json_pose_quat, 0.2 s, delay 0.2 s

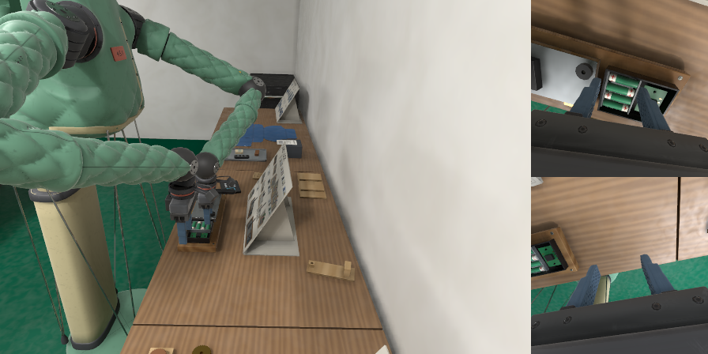R 398 -362 182, 0 0 -100, 0 -100 0, 60. L 421 -105 81, 0 11 -99, 3 -99 -11, 54. Base. Camera 603 -1183 745, 2 91 -42, 100 0 3
{"right": {"position": [0.398, -0.362, 0.182], "rotation": [0.001, -1.000, -0.001, 0.002], "gripper": 0.060}, "left": {"position": [0.421, -0.105, 0.081], "rotation": [0.057, -0.998, -0.016, 0.001], "gripper": 0.054}, "base": [0.000, 0.000, 0.000]}

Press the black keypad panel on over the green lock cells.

{"right": {"position": [0.398, -0.361, 0.182]}, "left": {"position": [0.428, -0.019, 0.127], "rotation": [0.038, -0.968, -0.246, 0.012], "gripper": 0.094}}
